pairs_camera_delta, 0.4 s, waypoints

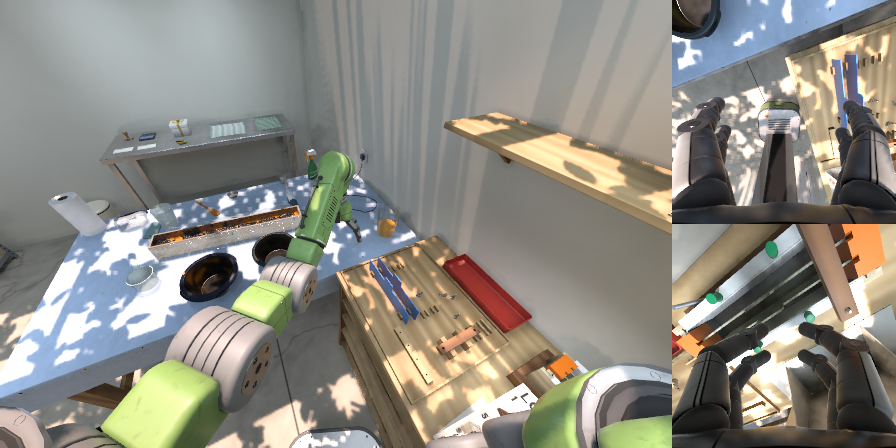R 652 458 466, 0 73 69, -14 68 -72, 32, tips 18 -24 146, 18 24 146, -18 24 147, -18 -25 147. L 2 41 751, 0 73 68, 100 -4 4, 126, tips 18 74 147, 18 -74 147, -18 -74 147, -18 74 147. Base. Camera 837, 0 -73 -68

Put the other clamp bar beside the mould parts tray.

R: position x=+13 y=+33 z=-31 rotation rx=-0.1 ry=-12.1 rz=-11.3 grip=-1 thumb thumb_x=+0 thumb_y=+0 thumb_z=+0 index index_x=+0 index_y=+0 index_z=+0 middle middle_x=+0 middle_y=-1 middle_z=+0 ring ring_x=+0 ring_y=+0 ring_z=+0 | L: position x=+0 y=+0 z=+0 rotation rx=+0.1 ry=+0.0 rz=+0.0 | base forward=+0 left=+0 turn_left=+0.0
